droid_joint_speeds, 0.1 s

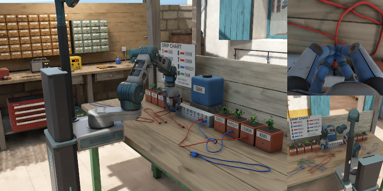R joints 22 -51 38 87 3 52 -23, 618 152 892, 6 0 -100, 64 76 3, 2, tips 0 -10 158, 11 0 158, 0 11 158, -13 0 157. Torso joints 594. Base. Camera -435 -1427 1466, 46 86 -24, 88 -48 -3

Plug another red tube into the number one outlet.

[-0.04, 0.09, 0.06, -0.11, -0.01, 0.05, -0.05, 1.00, 0.000, 0.000, 0.000, 0.000, 0.000, 0.000, 0.000, 0.000, 0.000, 0.000, 0.000, 0.000, 0.000, 0.000, 0.000, 0.00]
